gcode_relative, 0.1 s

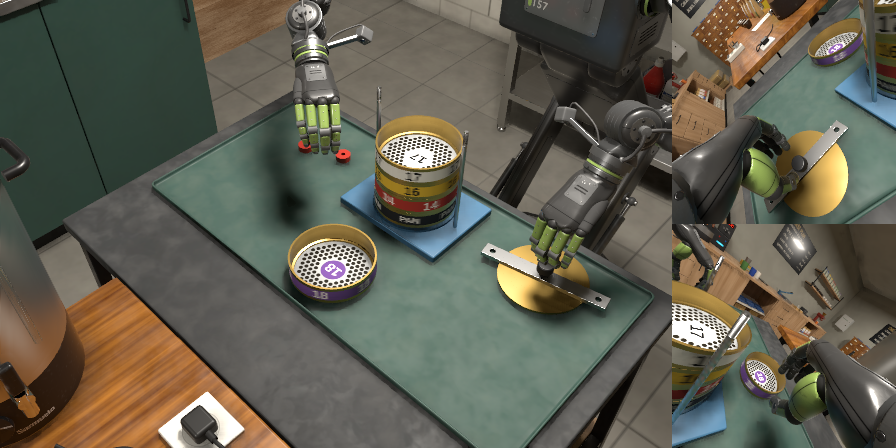R 617 -103 160, 25 34 -91, 52 74 42, 34, tips 15 23 124, 21 71 125, 4 71 125, -13 71 122, -27 74 109. L 488 281 90, 0 0 -100, -100 8 0, 34, tips 15 -22 124, 21 -71 125, 4 -71 125, -13 -72 122, -27 -74 109. Camera 1241 614 899, -47 -54 -70, -73 68 -3

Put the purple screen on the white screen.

T1 G91 G1 X12.9 Y13.6 Z-13.8 A0.0 B0.2 C1.4 S34.0
T2 G91 G1 X0.0 Y0.0 Z0.0 A0.0 B0.0 C0.0 S33.9
